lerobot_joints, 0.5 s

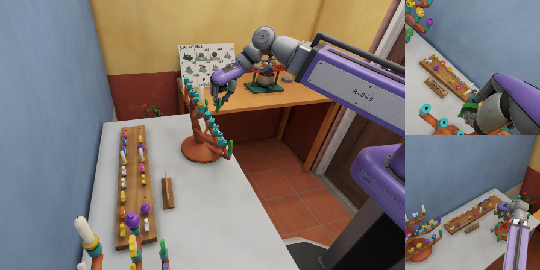R joints 49 102 16 30 -74 -55, 494 -356 1124, 8 -7 -99, 100 7 7, 0, tips 15 40 121, 16 60 122, 7 32 70, -8 29 64, -17 31 56. Torso joints 710. Base. Camera 683 267 1468, -17 -78 -60, -98 18 4
{"j1.pos": 48.8, "j2.pos": 102.4, "j3.pos": 16.5, "j4.pos": 30.4, "j5.pos": -74.1, "j6.pos": -55.1, "grip.pos": 0, "thumb_x.pos": 15.3, "thumb_y.pos": 40.5, "thumb_z.pos": 121.5, "index_x.pos": 16.0, "index_y.pos": 60.2, "index_z.pos": 121.8, "middle_x.pos": 6.8, "middle_y.pos": 32.4, "middle_z.pos": 70.1, "ring_x.pos": -7.8, "ring_y.pos": 29.0, "ring_z.pos": 63.8, "little_x.pos": -16.9, "little_y.pos": 31.3, "little_z.pos": 55.9, "t1.pos": 710.4, "forward.pos": 0.0, "left.pos": 0.0, "turn_left.pos": 0.0}

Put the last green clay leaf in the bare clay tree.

{"j1.pos": 53.3, "j2.pos": 96.2, "j3.pos": 64.4, "j4.pos": 34.9, "j5.pos": -73.9, "j6.pos": -60.5, "grip.pos": 0, "thumb_x.pos": 16.9, "thumb_y.pos": 54.9, "thumb_z.pos": 115.1, "index_x.pos": 18.3, "index_y.pos": 45.6, "index_z.pos": 118.0, "middle_x.pos": 6.9, "middle_y.pos": 32.1, "middle_z.pos": 70.4, "ring_x.pos": -8.0, "ring_y.pos": 29.3, "ring_z.pos": 62.5, "little_x.pos": -16.1, "little_y.pos": 30.5, "little_z.pos": 57.1, "t1.pos": 710.5, "forward.pos": -0.1, "left.pos": 0.3, "turn_left.pos": 0.0}
